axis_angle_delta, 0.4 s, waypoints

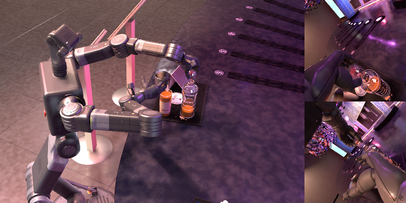R 454 23 1224, 44 89 9, 89 -45 3, 96, tips 15 -12 123, 21 105 124, 4 106 126, -13 107 122, -28 104 103. L 636 -39 1258, 16 8 -98, -88 -45 -18, 39, tips 14 -20 124, 21 -74 126, 4 -75 126, -12 -67 122, -27 -69 109. Camera -56 -1394 2239, 27 75 -61, 95 -31 3

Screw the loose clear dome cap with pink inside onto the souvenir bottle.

right position: 6.9 -7.4 -3.3; rotation: -0.80 0.57 -0.20 8.7; gripper: 9.5; middle: 0.0 0.0 0.0; ring: 0.0 -0.1 0.0; little: 0.0 0.1 -0.1
left position: 0.0 0.0 0.0; gripper: 2.5; thumb: 0.4 -3.7 -1.3; index: -0.1 2.5 -0.7; middle: 0.1 1.7 -0.6; ring: 0.0 0.0 0.0; little: 0.0 0.0 0.0
